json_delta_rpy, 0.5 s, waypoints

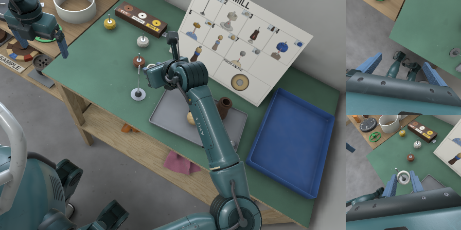R 527 -21 195, 27 65 -71, 93 -38 0, 35. L 382 268 172, 0 0 -100, 42 -91 0, 110. Base. Camera 161 -258 762, 44 16 -88, 59 -79 15

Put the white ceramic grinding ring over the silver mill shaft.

{"right": {"position": {"x": -3.5, "y": 36.4, "z": -3.3}, "grip": 0.25}, "left": {"position": {"x": -0.1, "y": -0.1, "z": 0.1}}}
